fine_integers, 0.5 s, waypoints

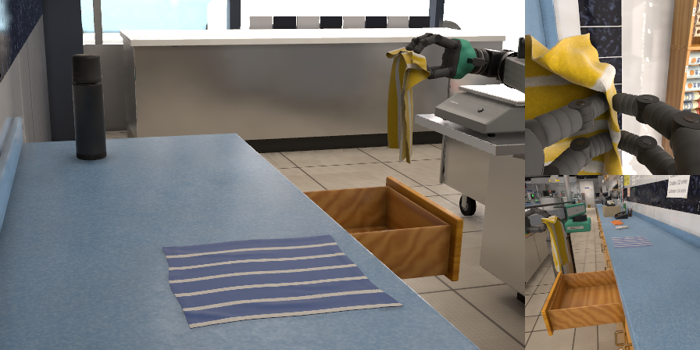R -1 -845 1030, 99 0 13, -13 0 99, 0, tips 18 -9 144, 18 7 143, -18 9 144, -18 -7 142. Camera 765 644 1184, -26 -93 -26, -96 26 1
-65,-84521,103023,11090,11123,12693,0,1835,-890,14373,1842,686,14281,-1842,877,14412,-1842,-671,14236

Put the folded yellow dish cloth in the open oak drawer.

-45,-84519,90621,11094,11126,12691,0,1835,1309,13173,1842,-2285,12400,-1842,-2323,12413,-1842,2130,12536
